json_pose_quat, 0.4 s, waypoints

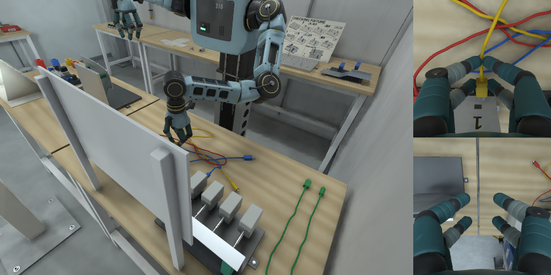R 397 -200 1148, 0 0 -100, -8 100 0, 29, tips 19 -23 131, 19 22 131, -19 23 131, -19 -23 131. L 498 171 868, -1 0 -100, -8 100 0, 0, tips 18 8 130, 19 -8 129, -19 -14 131, -19 14 131. Base. Camera 872 618 1360, -59 -50 -64, -66 75 2
{"right": {"position": [0.397, -0.200, 1.148], "rotation": [0.001, -0.039, 0.999, 0.000], "gripper": 0.029, "thumb": [0.019, -0.023, 0.131], "index": [0.019, 0.022, 0.131], "middle": [-0.019, 0.023, 0.131], "ring": [-0.019, -0.023, 0.131]}, "left": {"position": [0.498, 0.171, 0.868], "rotation": [0.002, 0.042, -0.999, -0.001], "gripper": 0.000, "thumb": [0.018, 0.008, 0.130], "index": [0.019, -0.008, 0.129], "middle": [-0.019, -0.014, 0.131], "ring": [-0.019, 0.014, 0.131]}, "base": [0.000, 0.000, 0.000]}

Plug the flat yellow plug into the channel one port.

{"right": {"position": [0.397, -0.199, 1.148], "index": [0.019, 0.023, 0.131], "middle": [-0.019, 0.022, 0.131]}, "left": {"position": [0.505, 0.165, 0.865], "rotation": [0.000, 0.031, -1.000, 0.001], "thumb": [0.018, -0.010, 0.120], "index": [0.019, 0.017, 0.114], "middle": [-0.019, 0.016, 0.113], "ring": [-0.019, -0.016, 0.114]}, "base": [0.000, 0.000, -0.001]}
